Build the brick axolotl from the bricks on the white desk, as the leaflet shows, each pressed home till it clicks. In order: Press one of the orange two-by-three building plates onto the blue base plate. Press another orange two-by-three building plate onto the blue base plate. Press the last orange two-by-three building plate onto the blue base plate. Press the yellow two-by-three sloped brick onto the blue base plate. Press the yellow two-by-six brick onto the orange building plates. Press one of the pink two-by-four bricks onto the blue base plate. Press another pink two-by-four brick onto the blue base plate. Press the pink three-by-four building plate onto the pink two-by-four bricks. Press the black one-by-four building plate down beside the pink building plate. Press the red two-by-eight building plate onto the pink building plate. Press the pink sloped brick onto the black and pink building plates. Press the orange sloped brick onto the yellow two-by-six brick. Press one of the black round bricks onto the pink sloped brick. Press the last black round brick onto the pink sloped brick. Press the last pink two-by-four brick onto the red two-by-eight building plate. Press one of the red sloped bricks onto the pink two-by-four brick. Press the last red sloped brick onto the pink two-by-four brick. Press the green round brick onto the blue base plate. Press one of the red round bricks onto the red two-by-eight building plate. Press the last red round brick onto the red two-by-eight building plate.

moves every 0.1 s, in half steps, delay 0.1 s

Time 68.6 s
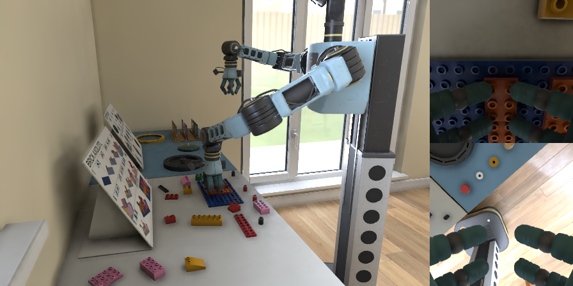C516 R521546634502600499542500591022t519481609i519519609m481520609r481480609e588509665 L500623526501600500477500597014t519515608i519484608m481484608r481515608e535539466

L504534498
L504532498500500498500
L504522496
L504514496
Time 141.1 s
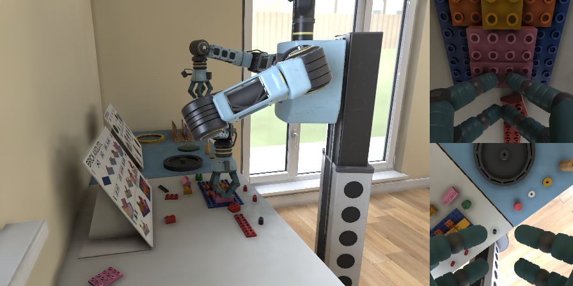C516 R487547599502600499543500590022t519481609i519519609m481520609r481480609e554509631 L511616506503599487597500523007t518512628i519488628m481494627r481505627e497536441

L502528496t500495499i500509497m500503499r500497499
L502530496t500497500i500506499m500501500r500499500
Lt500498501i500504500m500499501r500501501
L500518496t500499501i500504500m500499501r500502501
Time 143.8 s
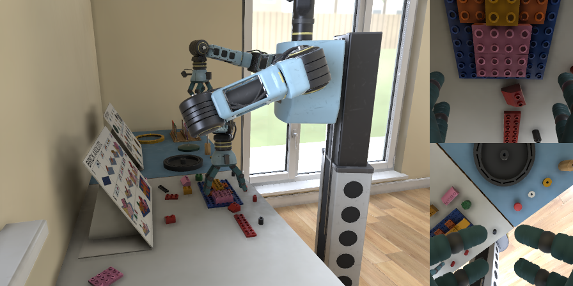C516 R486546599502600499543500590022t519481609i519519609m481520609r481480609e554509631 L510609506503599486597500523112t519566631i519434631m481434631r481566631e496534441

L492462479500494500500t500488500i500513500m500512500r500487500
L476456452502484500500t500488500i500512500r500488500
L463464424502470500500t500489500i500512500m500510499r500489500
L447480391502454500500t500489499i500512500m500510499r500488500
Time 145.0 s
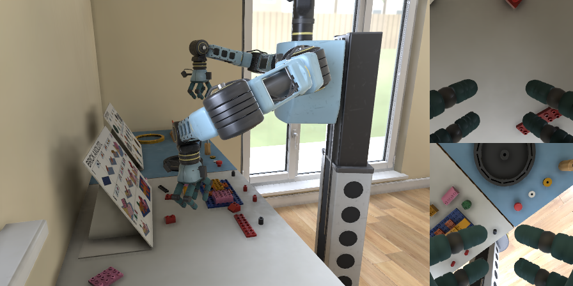C516 R486546599502600499543500590022t519481609i519519609m481520609r481480609e554509631 L485605457508600498533499594040t519528612i519472613m481471614r481528613e516523396

L432500379499408506500t500499499i500501499m500502498r500499498
L432502377499408506500t500496498i500506497m500507497r500494497
L428502375499408506500t500501500i500499499m500500498r500501499
L420504376497408506500m500499499e513486488
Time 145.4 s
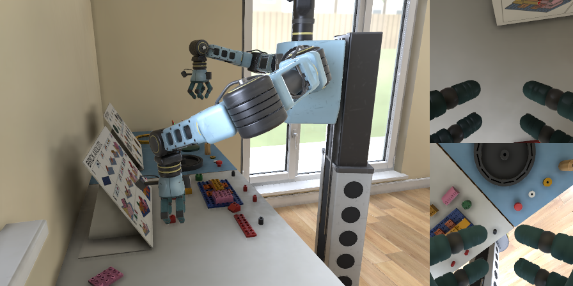C516 R486546599502600499543500590022t519481609i519519609m481520609r481480609e554509631 L473605436505600502480499598034t519525611i519475611m481475612r481525611e524521389

L410504381497412506500i500497501e498494500
L396506395497418506500e472504519
L384508415497424506500
L381514445494436505500
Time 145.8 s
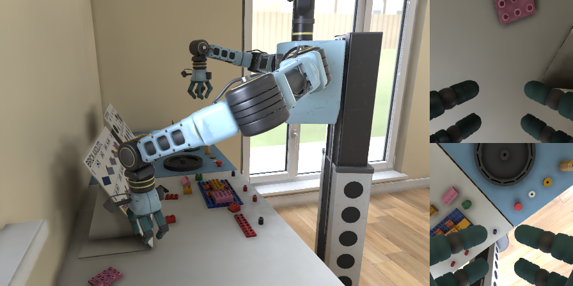C516 R486546599502600500543500590022t519481609i519519609m481520609r481480609e554509631 L457606418502600502436499577038t519527612i519473612m481473611r481527611e521521391

L390522474494450505500
L419532495496468504500
L448536502496482504500
L476528505
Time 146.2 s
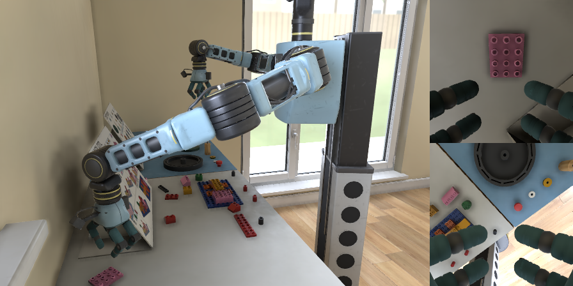C516 R486547599502600500543500590022t519481609i519519609m481520609r481480609e554509631 L442611414501600501420500559038t519527612i519473612m481473611r481527611e511525402

L490514503
hold
hold
hold
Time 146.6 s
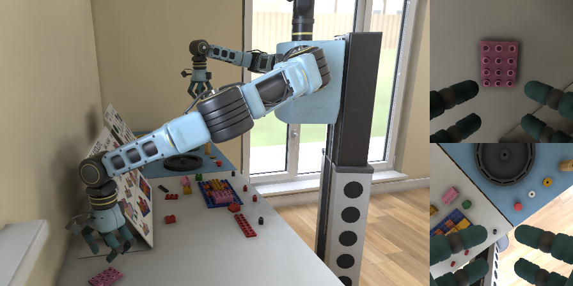C516 R486546599502600499543500590022t519481609i519519609m481520609r481480609e554509631 L440613414500600500419500559038t519527612i519473612m481473611r481527611e510527404

hold
hold
L502498502
L502498504
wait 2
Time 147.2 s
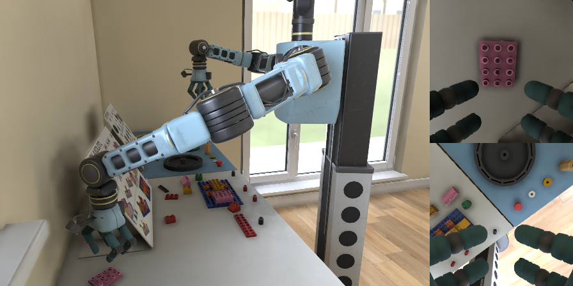C516 R486546599502600499543500590022t519481609i519519609m481520609r481480609e554509631 L440613415499600500419500559038t519527612i519473612m481473611r481527611e510527404

hold
hold
L499506488502502500500
L498516478
L497526476
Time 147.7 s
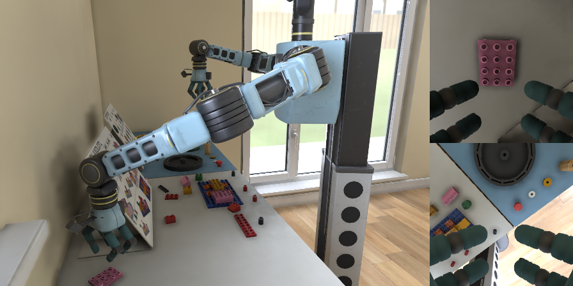C516 R486546599502600499543500590022t519481609i519519609m481520609r481480609e554509631 L440613414500600501420499559038t519527612i519473612m481473611r481527611e509527404

L498532484500502500500
L499538492
L502542496
L502540498
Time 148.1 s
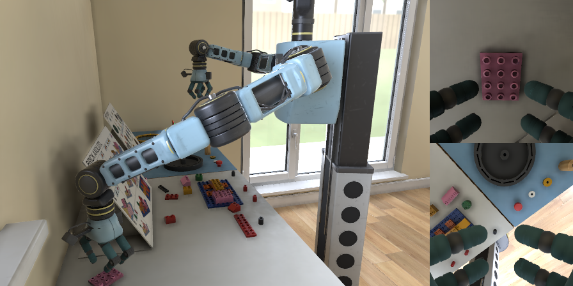C516 R486546599502600499543500590022t519481609i519519609m481520609r481480609e554509631 L440619411500600501420500560038t519527612i519473612m481473611r481527611e508531408

L502534498
L502524498
L502514500t500497498i500503498m500503498r500497498
L504508500
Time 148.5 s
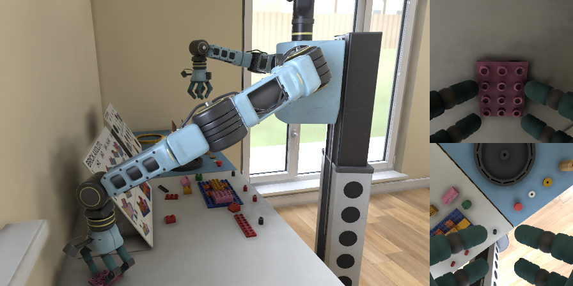C516 R486546599502600499543500590022t519481609i519519609m481520609r481480609e554509631 L439625411500600501420499560038t519527611i519473612m481473611r481527611e507534411

L504504500t500497498i500503498m500503498r500497498
L504504500t500497499i500503499m500503499r500496499
Lt500496499i500503499m500504499r500495499
L502504500t500501500i500504499m500500499r500501500
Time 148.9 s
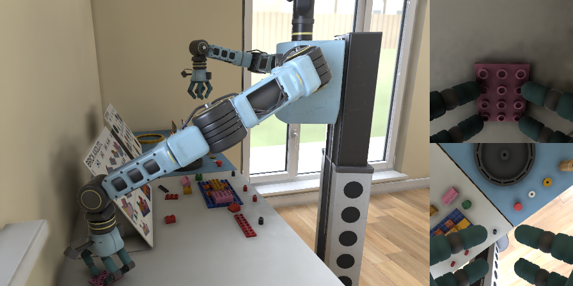C516 R486546599502600499543500590022t519481609i519519609m481520609r481480609e554509631 L440626411500600501420499560031t519523609i519476610m481476609r481524609e507534411

L504502500t500498498i500504498m500504498r500496498
L504498500
L502490500t500496499i500504498m500504498r500495498
L502482500t500496499i500504498m500504498r500494498
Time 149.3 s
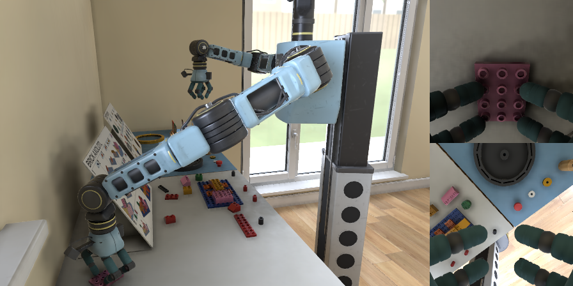C516 R486546599502600499543500590022t519481609i519519609m481520609r481480609e554509631 L440625411500600501420499560029t519523608i519478609m481478608r481523608e507534411

L502474500m500505498
L504470500t500496498i500506497m500506497r500494497
L504468500i500507496m500507496r500493496
L502468498t500495497m500508496r500492496
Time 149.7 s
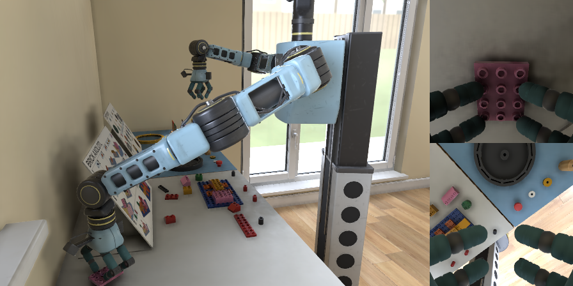C516 R486546599502600499543500590022t519481609i519519609m481520609r481480609e554509631 L440622411500600501420499560028t519522609i519477609m481477609r481522609e508531408

L502470500
Lt500494497i500509495m500509495r500491495
L502488500
Lt500493496i500510494m500510494r500490494
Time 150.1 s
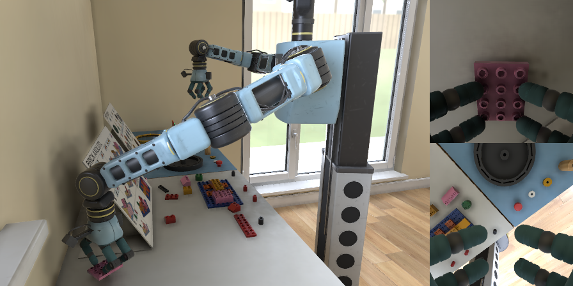C516 R486546599502600499543500590022t519481609i519519609m481520609r481480609e554509631 L440618411500600501420499560028t519522609i519477609m481477608r481522609e509530406

hold
Li500511493m500512493r500489493
hold
L504492502
L508482503
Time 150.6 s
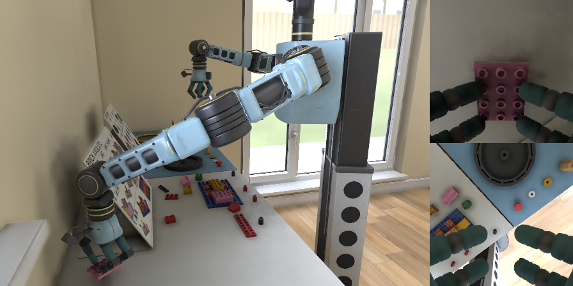C516 R486546599502600499543500590022t519481609i519519609m481520609r481480609e554509631 L440617411500600501420499560028t519522609i519477609m481477609r481522609e509529406

L517474506500502500500
L532468515500504500500
L551466522500506500500
L568466531500508500500
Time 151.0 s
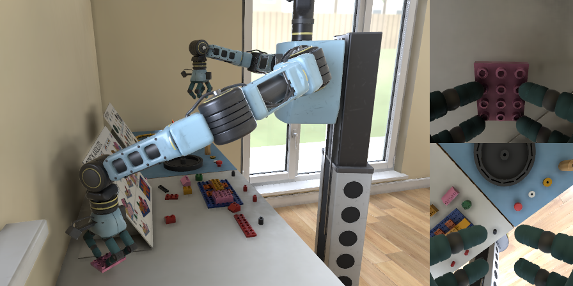C516 R486546599502600499543500590022t519481609i519519609m481520609r481480609e554509631 L444613413499600500421499562028t519522609i519477609m481477609r481522609e512526400

L583470537500510498500
L594478544502512498500
L596482551502514498500
L597486557502516498500
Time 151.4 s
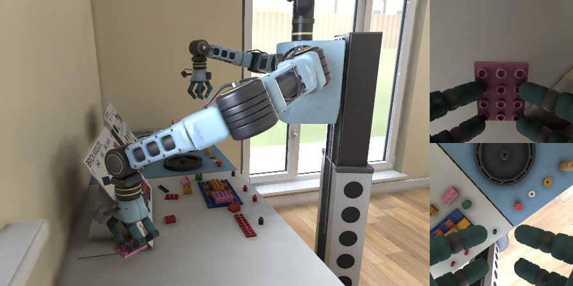C516 R486546599502600499543500590022t519481609i519519609m481520609r481480609e554509631 L457608420499600500425499567028t519522609i519477609m481477609r481522609e521522391

L592492566502518498500
L585498577502518498500
L576506586500520498500e496500502
L565512593500520498500
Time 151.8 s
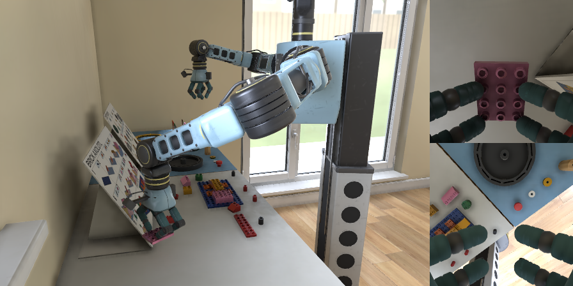C516 R487546599502600499543500590022t519481609i519519609m481520609r481480609e554509631 L471608432499600500433500574028t519522609i519477609m481477609r481522609e525521388

L553516597500520498500
L545520598502520500500
L544520600502522500500
L542520602502522500500
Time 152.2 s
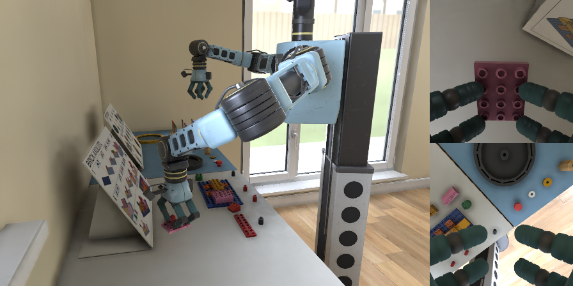C516 R486546599502600499543500590022t519481609i519519609m481520609r481480609e554509631 L479611448500600500442500581028t519522609i519477609m481477609r481522609e520524393

L542516606502522500500
L542512606502520500500
L544508606500520500500e452526560
L546502603500520500500e453522564
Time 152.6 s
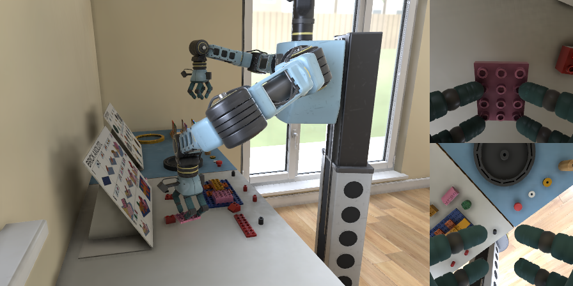C516 R486546599502600500543500590022t519481609i519519609m481520609r481480609e554509631 L486613466500600500452500588028t519522609i519477609m481477609r481522609e513529401

L548498601500520500500
L551492597502520500500
L555488594502520500500
L557482592502518500500
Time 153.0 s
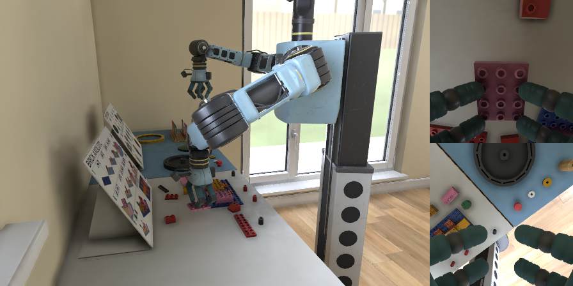C516 R486546599502600499543500590022t519481609i519519609m481520609r481480609e554509631 L493613482500600500462500593028t519522609i519477609m481477609r481522609e506532412

L557478594500516500500
L557478596500516500500
L557480596500514500500
L555484592502512500500
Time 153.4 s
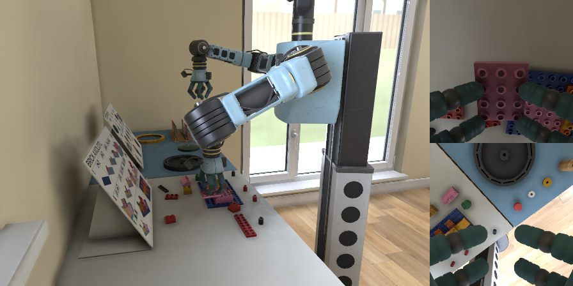C516 R486546599502600499543500590022t519481609i519519609m481520609r481480609e554509631 L502609499500600500471500596028t519522609i519477609m481477609r481522609e501536425

L550492583502510500500
L544500569502508500500
L534510552502506500500
L524518536
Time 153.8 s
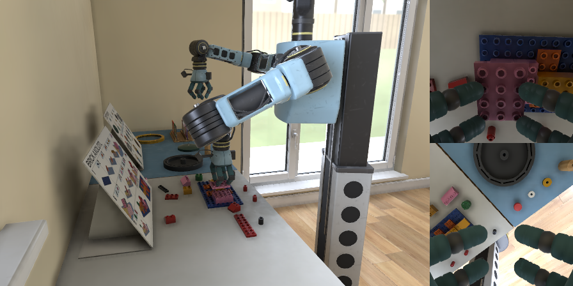C516 R486547599502600499543500590022t519481609i519519609m481520609r481480609e554509631 L509609511500600500476500597028t519522609i519477609m481477609r481522609e499539438

L514526521
L507534507
L502534502
L500530498
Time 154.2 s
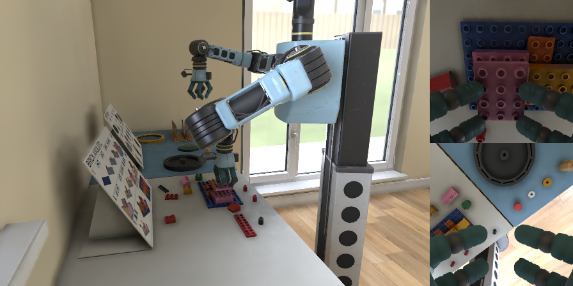C516 R486546599502600499543500590022t519481609i519519609m481520609r481480609e554509631 L511614514500600500477500597028t519522609i519477609m481477609r481522609e500542441

L502520498
hold
hold
hold
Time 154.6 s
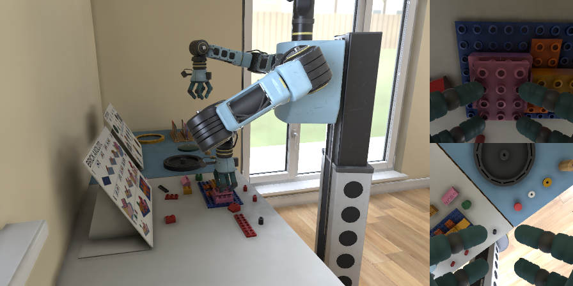C516 R486547599502600499543500590022t519481609i519519609m481520609r481480609e554509631 L511617514500600501477500597028t519522609i519477609m481477609r481522609e501543441

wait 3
L500498496
hold
hold
L502500498
L502500498
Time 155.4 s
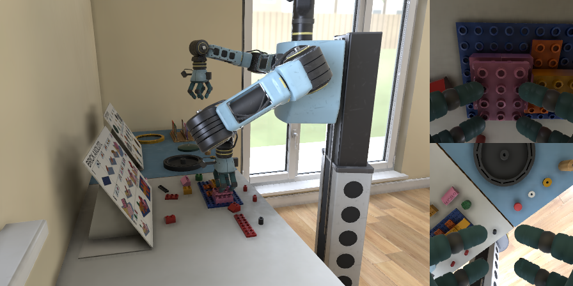C516 R486547599502600499543500590022t519481609i519519609m481520609r481480609e554509631 L511617514500600501477499597028t519522609i519477609m481477609r481522609e501543441

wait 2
L500502502
L497504508
L497506508498502500500
L498508504
L500508502
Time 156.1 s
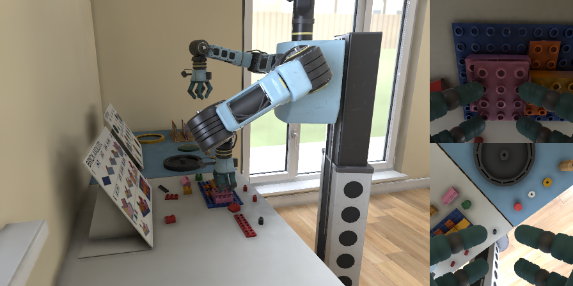C516 R486547599502600499543500590022t519481609i519519609m481520609r481480609e554509631 L510618515501600500477500597028t519522609i519477609m481477609r481522609e501543443

L502504502
L502504504
L500502504
L498504502
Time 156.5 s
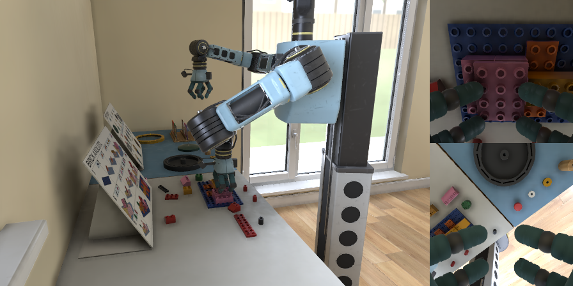C516 R487546599502600499543500590022t519481609i519519609m481520609r481480609e554509631 L510618516500600500478500597028t519522608i519477609m481477609r481522608e501543443

L498504498
L499502494
hold
L502506496500500504500
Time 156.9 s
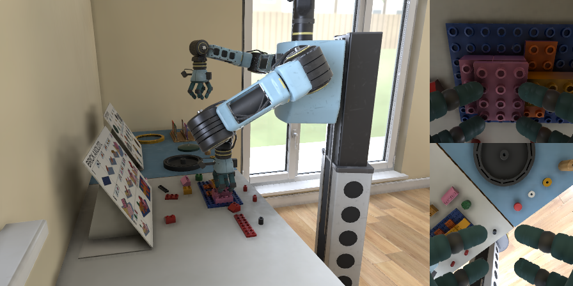C516 R487547599502600499543500590022t519481609i519519609m481520609r481480609e554509631 L510618516500600500478500597028t519522608i519477609m481477609r481522608e501543443

L502512498501500506500
L504518498499500508500
L504522498499500508500
L504528498499500508500
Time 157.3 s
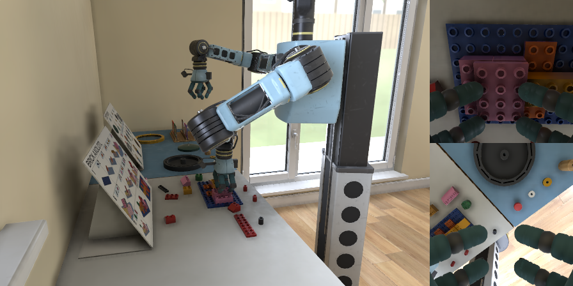C516 R487546599502600499543500590022t519481609i519519609m481520609r481480609e554509631 L510619516497600500478500597028t519522608i519477608m481477608r481522608e501544444

L502530498499498506500
L502530498
hold
L502530498499500494500
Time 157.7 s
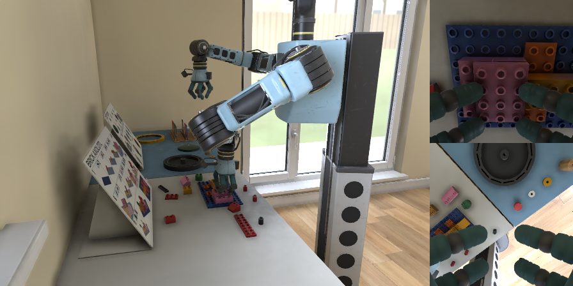C516 R487546599502600499543500590022t519481609i519519609m481520609r481480609e554509631 L510619516494600499478499597029t519522607i519477607m481477607r481522607e501544445

L502530498502500486500
L500530496504498479500
L500530496503498477500
hold
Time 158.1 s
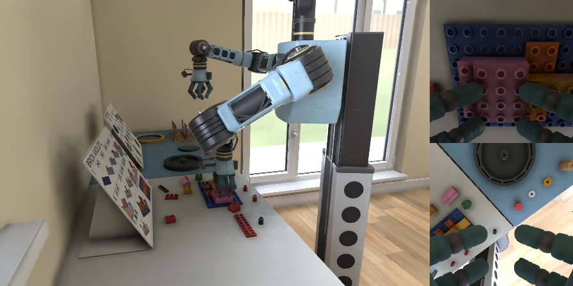C516 R487546599502600499543500590022t519481609i519519609m481520609r481480609e554509630 L510620516502600501478499597029t519522607i519477607m481477607r481522607e501544443

L500526496
L502516496498500502500
L504506498497500508500
L504500498497500508500
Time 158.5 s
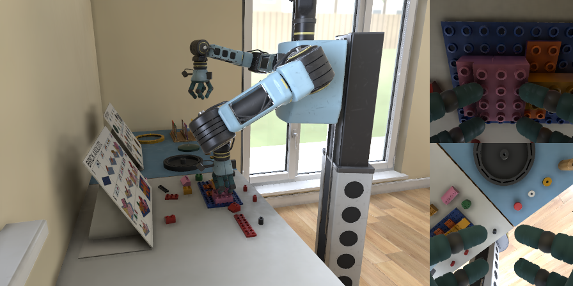C516 R487546599502600499543500590022t519481609i519519609m481520609r481480609e554509631 L510619516503600501478499597029t519522607i519477607m481477608r481522608e501544443

L504496498
L504494498
hold
L502496498
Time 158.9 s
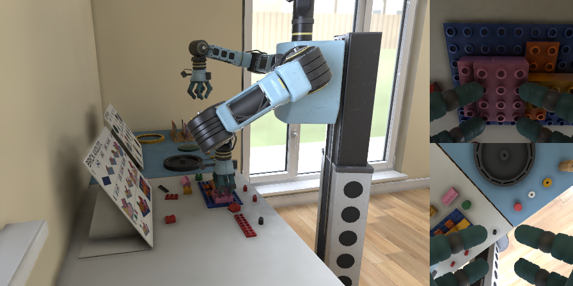C516 R486547599502600499543500590022t519481609i519519609m481520609r481480609e554509631 L510619516500600500478500597029t519522608i519477608m481477608r481522608e501544443

hold
hold
Lt500496498i500506497m500506497r500494497
L502498498t500500499i500500499m500501500r500500501
L502492498t500502501i500498501m500498501r500502501
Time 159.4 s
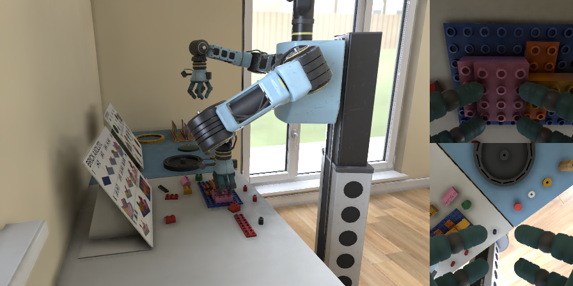C516 R486546599502600499543500590022t519481609i519519609m481520609r481480609e554509631 L510619516500600500478500597029t519522608i519477608m481477608r481522608e501544443

L502486498t500503501
L502478498r500502501
L500468498t500499500i500500501m500500501r500499500
L494454501500498500500t500497499i500504499m500504499r500496499
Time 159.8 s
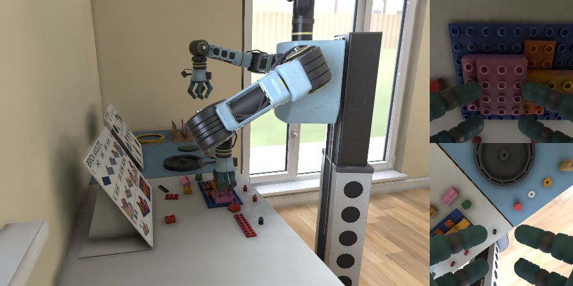C516 R486546599502600499543500590022t519481609i519519609m481520609r481480609e554509631 L510616516500600500477500597033t519525609i519476609m481476609r481524609e500542443

L483446506500492498500t500497500i500502500m500502500r500498500
L458452517501474494500t500497499i500505498m500505498r500495498
L432464526505452489500t500500501i500500501m500500501r500501500
L417480530506432485500
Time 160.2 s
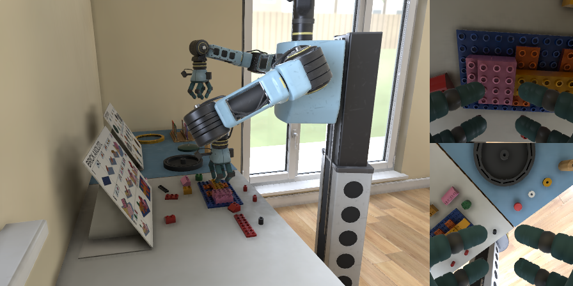C516 R487546599502600499543500590022t519481609i519519609m481520609r481480609e554509631 L504608518503600501466500594026t519521609i519479608m481480608r481520608e499540443

L415492530510420483500r500502501
L419500529512414483500i500499500
L425502527516410484500
L427502526519410488500
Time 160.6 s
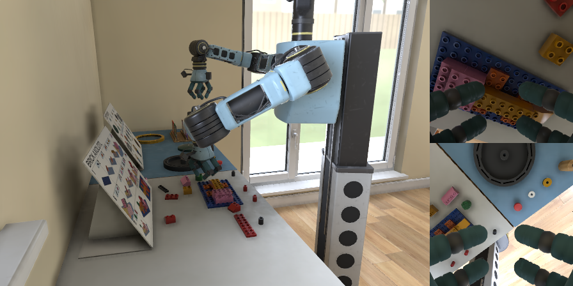C516 R486546599502600499543500590022t519481609i519519609m481520609r481480609e554509631 L490607523511599511427501568028t519522610i519478609m481478609r481522609e500541444

L430502524519410490500
L430502524519410494500
L432502522522410496500
L430502524522410498500
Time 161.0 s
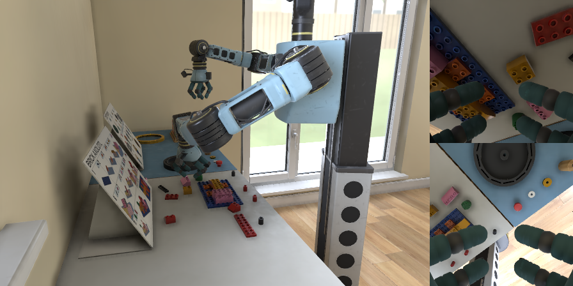C516 R486546599502600499543500590022t519481609i519519609m481520609r481480609e554509631 L479607528506596526403500523028t519522610i519478609m481478609r481522609e501544443

L430502526524410501500
L425502529523410503500
L423502529523412507500
L417506530521418508500
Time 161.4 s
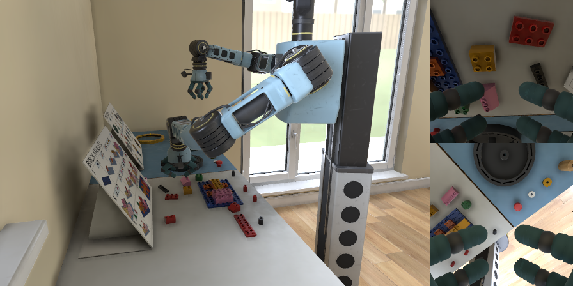C516 R486546599502600499543500590022t519481609i519519609m481520609r481480609e554509631 L466608533490593536404500472028t519522610i519478609m481478609r481522609e503547444

L421514531517428510500
L436524525513448509500
L458530519507468507500
L479524510
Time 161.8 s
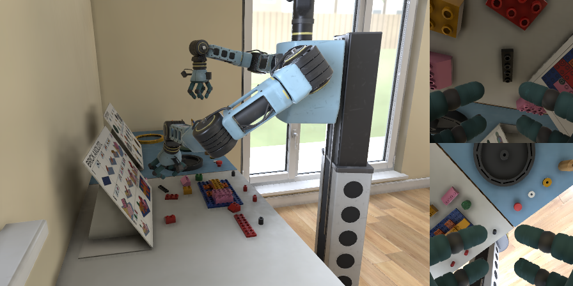C516 R486547599502600499543500590022t519481609i519519609m481520609r481480609e554509631 L454611538474589537419501442028t519522610i519478609m481478609r481522609e505549451

hold
L500504500
L502500498
hold
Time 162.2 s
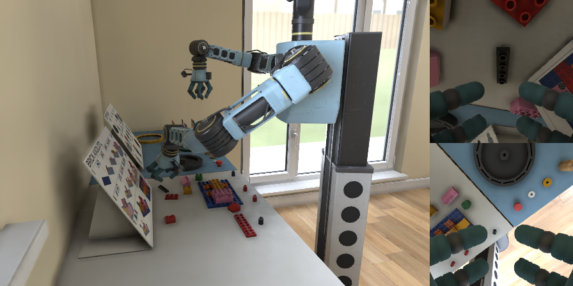C516 R486546599502600499543500590022t519481609i519519609m481520609r481480609e554509631 L453613538472589537420500440028t519522610i519478609m481478609r481522609e505549453

hold
L500510498t500494499i500505500m500505499r500495500
L498522500
L498532500i500505500m500505500r500495500
L498536500t500495500i500505500m500505500r500495500
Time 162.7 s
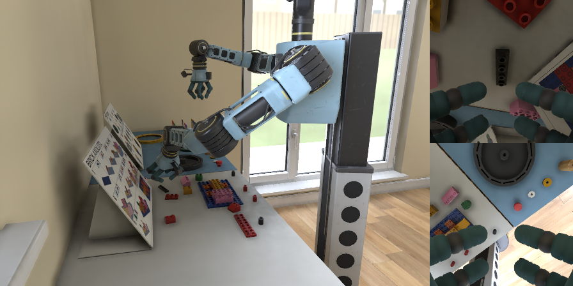C516 R486546599502600499543500590022t519481609i519519609m481520609r481480609e554509631 L452615539472589537420500440019t519517609i519482609m481482609r481518609e506550454

L498536500502498502500i500505500m500505500r500495500
L500532500t500499499i500501499m500501499r500498499
L502524498t500497498i500505497m500505497r500495497
L502516498t500499499i500502499m500502499r500498499
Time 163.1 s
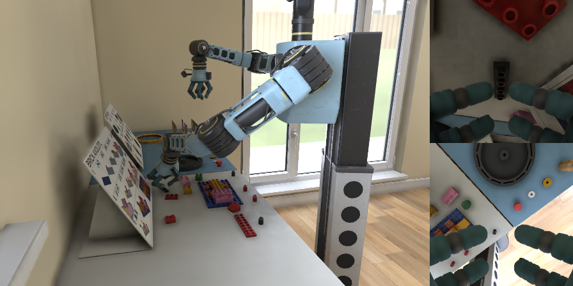C516 R486547599502600499543500590022t519481609i519519609m481520609r481480609e554509631 L452621539471588537421500439012t519514608i519486608m481486608r481514609e507551457

Lt500497499i500505498m500505498r500496498
L502504498t500497502i500503502m500503502r500497502
L502504498t500497502i500503502m500503502r500497502
L502504498t500496501i500503502m500503502r500497502
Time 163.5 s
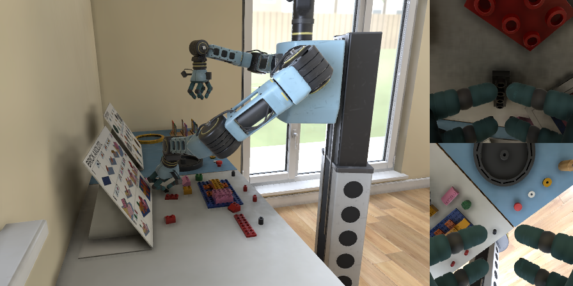C516 R486547599502600499543500590022t519481609i519519609m481520609r481480609e554509631 L452623539471588537421500439004t519510608i519490608m481490608r481510608e508552457

L502504498t500495500i500504501m500504501r500496501
L502502498t500495500i500499500m500505500r500495500
Lt500499499i500503498m500503498r500497498
L502500498t500499498i500504497m500502497r500498497
